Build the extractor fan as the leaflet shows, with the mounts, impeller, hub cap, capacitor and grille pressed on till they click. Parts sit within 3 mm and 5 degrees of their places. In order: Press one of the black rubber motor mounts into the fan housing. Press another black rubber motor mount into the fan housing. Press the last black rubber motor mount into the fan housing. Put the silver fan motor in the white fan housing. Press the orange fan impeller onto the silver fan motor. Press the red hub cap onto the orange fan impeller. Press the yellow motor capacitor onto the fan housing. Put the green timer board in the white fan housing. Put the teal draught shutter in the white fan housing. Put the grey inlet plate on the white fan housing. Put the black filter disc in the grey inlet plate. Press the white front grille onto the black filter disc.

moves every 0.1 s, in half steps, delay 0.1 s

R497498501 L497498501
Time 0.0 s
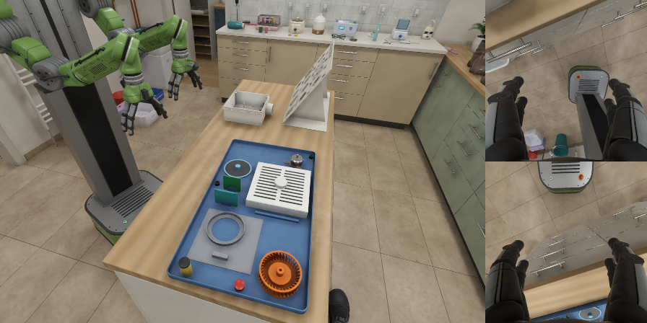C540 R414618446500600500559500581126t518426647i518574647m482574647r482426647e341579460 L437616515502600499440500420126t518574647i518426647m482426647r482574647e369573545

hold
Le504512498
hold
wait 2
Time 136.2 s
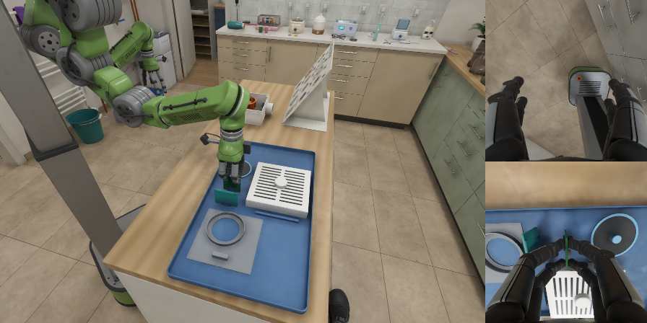C540 R496629386499600500523500597000t519493647i518510647m482509647r482493647e424584413 L389629553501600502567500425126t518574647i518426647m482426647r482574647e346591494

Ri500488495m500489495r500508495
hold
Rr500508497
hold
hold
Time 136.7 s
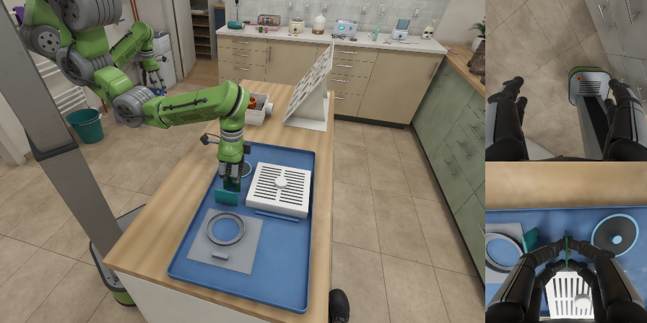C540 R496629386499600500523500597000t519494647i518508647m482508646r482493646e424584413 L389629553501600502567500425126t518574647i518426647m482426647r482574647e346591494

hold
hold
R499496502
hold
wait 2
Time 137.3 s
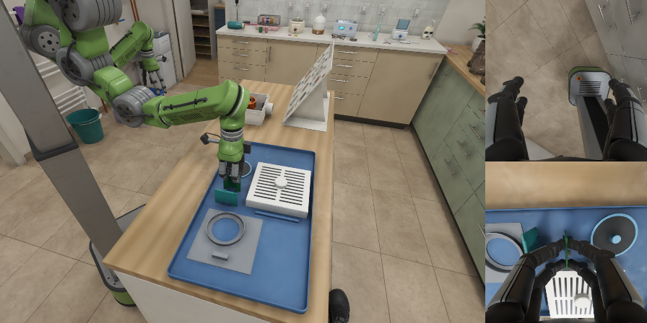C540 R496629386499600500523500597000t519494647i518508646m482508646r482493646e424584413 L389629553501600502567500425126t518574647i518426647m482426647r482574647e346591494

R497472501
R502446504
R523438524
R544450550
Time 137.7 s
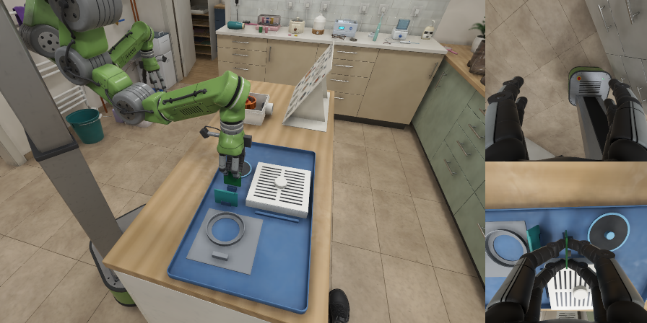C540 R497622387500600500523500597000t519494647i518508647m482508646r482493646e425582413 L389629553501600502567500425126t518574647i518426647m482426647r482574647e346591494

R543466577
R529478597
R513488606
R507488609
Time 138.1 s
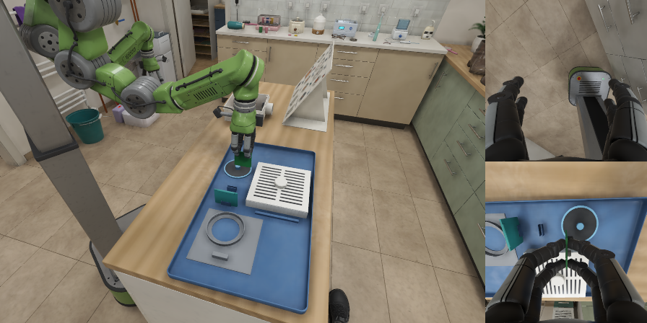C540 R505616404499600499523501597000t519494647i518508647m482508646r482493646e431578415 L389629553501600502567501425126t518574647i518426647m482426647r482574647e346591494

R501490610
R497488609
R493490607
R490490608
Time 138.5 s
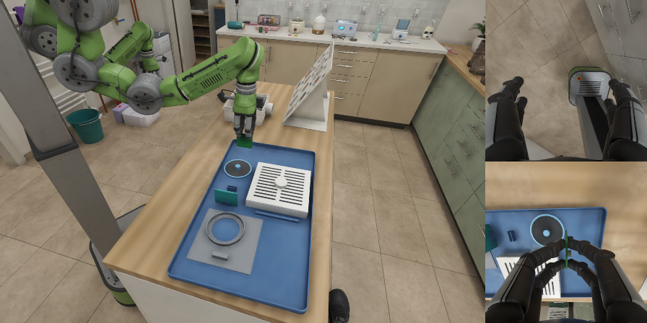C540 R505614429499600499523501597000t519494647i518508647m482508646r482493646e432578421 L389629553501600502567500425126t518574647i518426647m482426647r482574647e346591494

R488490608503502499500
R484490606
R483488605
R484488606
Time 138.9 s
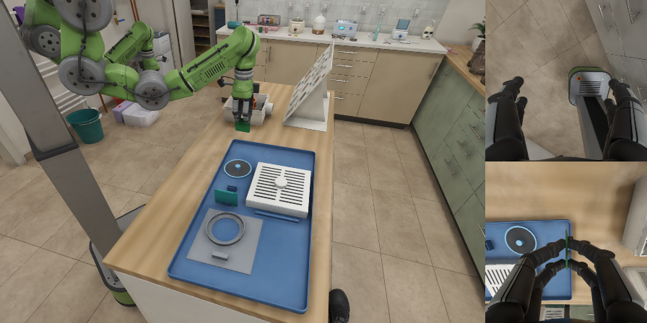C540 R503612452500600499524501597000t519494647i518508647m482508646r482493646e434577427 L389629553501600502567500425126t518574647i518426647m482426647r482574647e346591494

R484488606
R484488606
R484488606
R484488606
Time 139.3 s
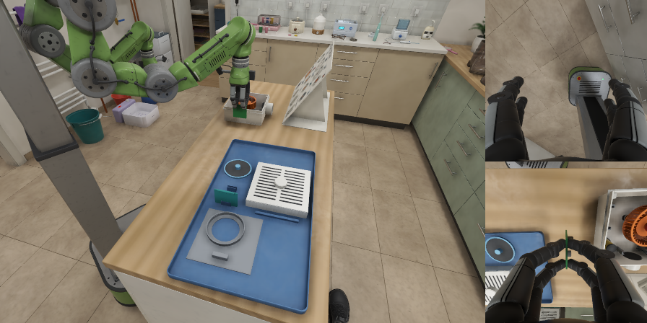C540 R500610474500600499524501597000t519494647i518508647m482508646r482493646e438574436 L389629554501600502567500425126t518574647i518426647m482426647r482574647e346591494

R484488604
R483490601
R486492586
R490494565
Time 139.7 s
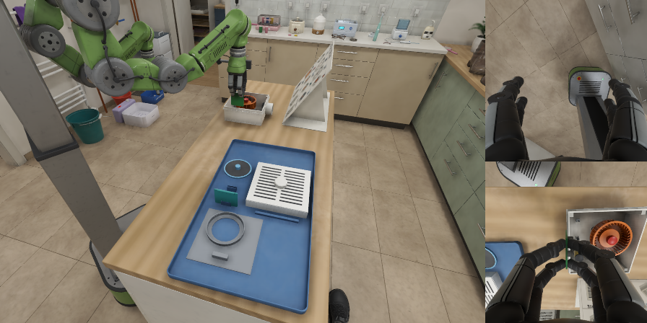C540 R497608495499600499524501597000t519494647i518508647m482508646r482493646e442573447 L389629554501600502567500425126t518574647i518426647m482426647r482574647e346591494

R496494533
hold
R498498496
hold
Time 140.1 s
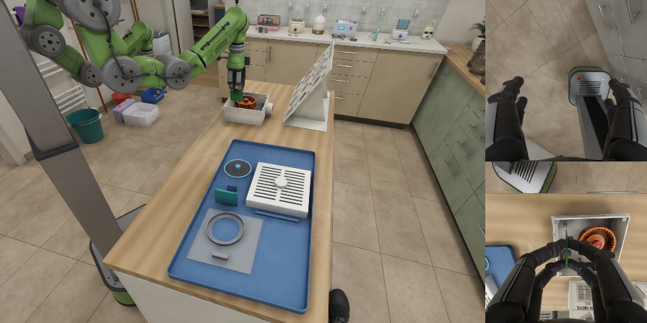C540 R496608499500600500524500597000t519494647i518508647m482508646r482493646e443572450 L389629554501600502567500425126t518574647i518426647m482426647r482574647e346591494

hold
hold
R501500498
hold
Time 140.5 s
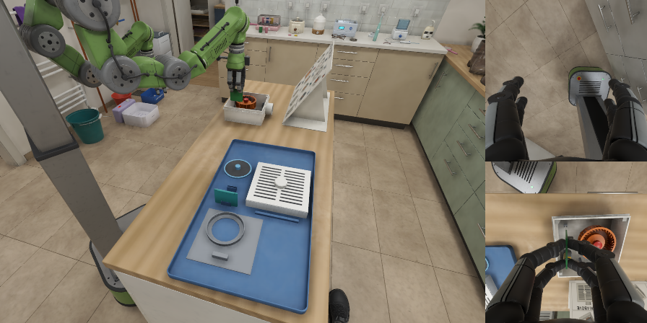C540 R496608499500600500524500597000t519494647i518508647m482508646r482493646e443573450 L389629554501600502567500425126t518574647i518426647m482426647r482574647e346591494

hold
hold
R500524496e496510495
R502550494e494522491
R502562494e495532492 Le502500501
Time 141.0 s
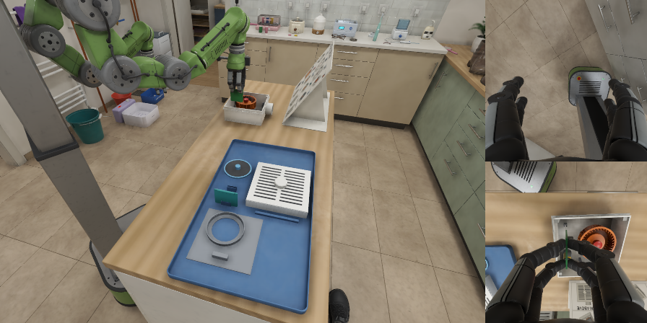C540 R497611499500600500524500597000t519494647i518508647m482508646r482493646e442575449 L388629554501600502567500425126t518574647i518426647m482426647r482574647e346591494

R502554497
R501534498
hold
hold
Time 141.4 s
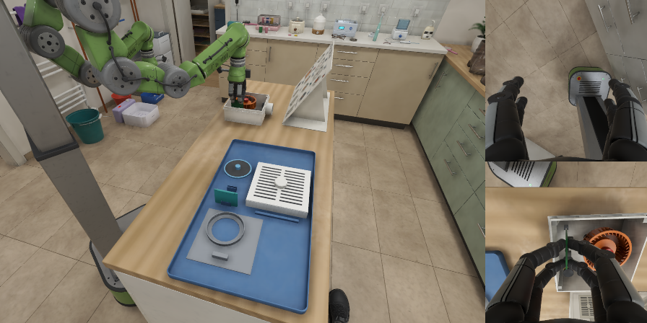C540 R497621499499600500524500597000t519494647i518508647m482508646r482493646e442579448 L389629554501600502567500425126t518574647i518426647m482426647r482574647e346591494

hold
hold
R498502499501494503500
R499504497503492507500
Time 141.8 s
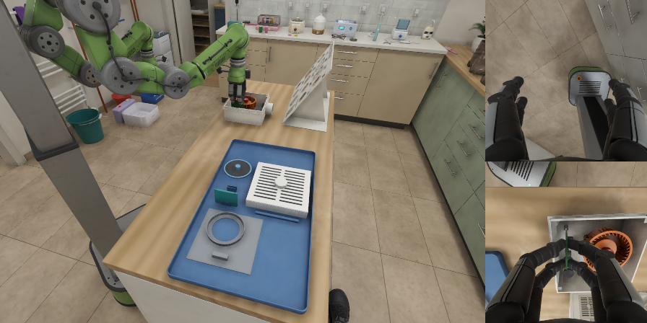C540 R497621499499600500522500597000t519494647i518508647m482508646r482493646e442579448 L388629554501600502567500425126t518574647i518426647m482426647r482574647e346591494

R499502497504494505500
hold
hold
hold
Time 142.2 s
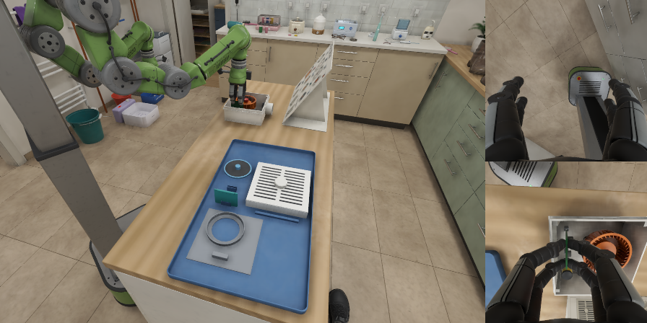C540 R497621498497600502520499598000t519494647i518508647m482508646r482493646e443579448 L389629554501600502567500425126t518574647i518426647m482426647r482574647e346591494

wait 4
R496504500
R496512500499500502500
R498516499496500502500
R500516500494500501500
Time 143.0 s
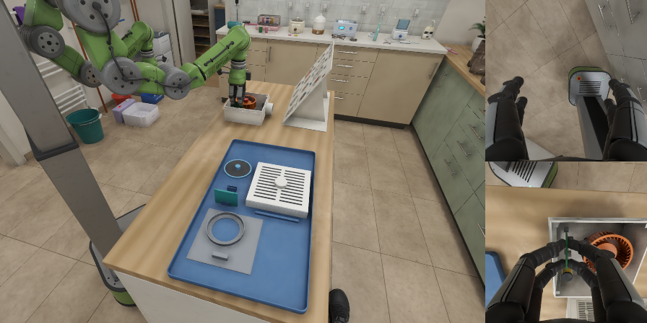C540 R497623499496600502520499598000t519494647i518508647m482508646r482493646e442580448 L389629554501600502567500425126t518574647i518426647m482426647r482574647e346591494

R500518500482500503500
R499522502470500507500
R500522504463500510500
R495522504463500510500i500491497m500492497
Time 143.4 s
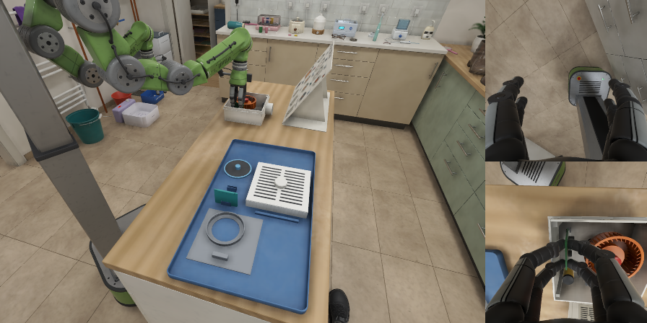C540 R497625499494599490520511597000t519494647i518508646m482507646r482493646e446576453 L388629553501600502567500425126t518574647i518426647m482426647r482574647e346591494

R494520498475500505500t500509496i500493498r500509496
R492518495i500495500m500493497
Ri500493499m500491497
hold
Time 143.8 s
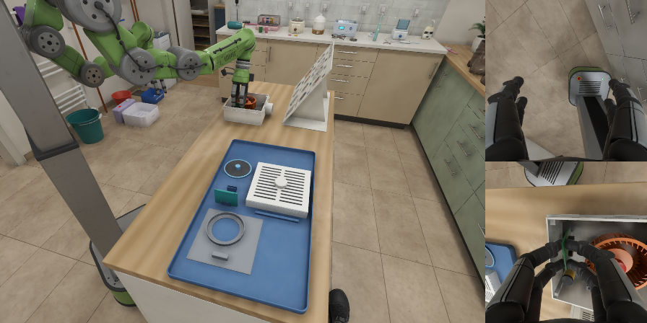C540 R498626500489596474519527594000t518492648i518505644m482507646r482492646e450569460 L389629554501600502567500425126t518574647i518426647m482426647r482574647e346591494

Rt500508497i500495499m500494497r500507497
Rt500503499i500499500m500498499r500503499
Rt500500499i500501500m500501500r500501500
Rt500500499i500503501m500502500r500499500
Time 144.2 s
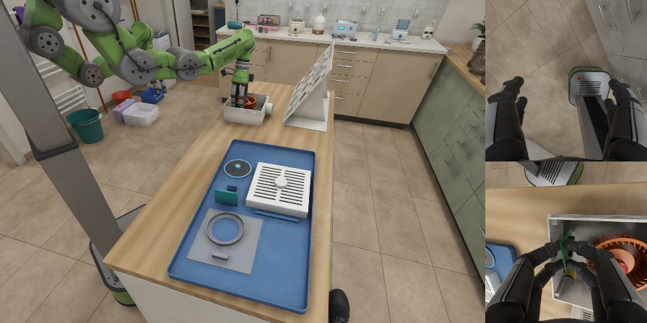C540 R498626499489596474519528594000t518490648i518503642m482507646r482491647e450570460 L388629553501600502567500425126t518574647i518426647m482426647r482574647e346591494

Rt500500499i500505502m500503500r500499499
hold
R494504494i500506503
R494492494501500498500i500507504m500500501e495492497
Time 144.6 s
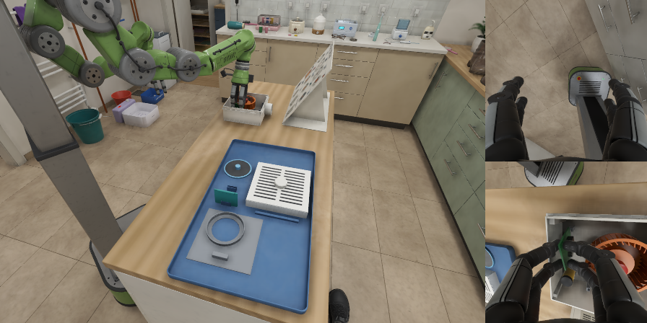C540 R498627499489596474519528594000t518488648i518503641m482509646r482489647e450570460 L389629554501600502567500425126t518574647i518426647m482426647r482574647e346591494

R494478494506500499500i500508504m500499500e492482490 Le500498500
R496464495514500497500i500507504m500499500
R498458496519500496500t500499500i500503502
R498470496515500495500t500500499i500500501m500501500
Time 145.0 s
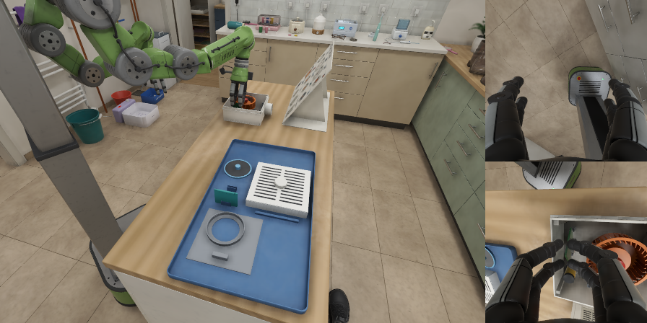C540 R497622499491598480519521596006t518489647i518510645m482509646r482489646e447568456 L389629554501600501567500425126t518574647i518426647m482426647r482574647e346591494

hold
R499498497
Ri500500501
R498500499499500497500t500497500i500504500m500504500r500497500
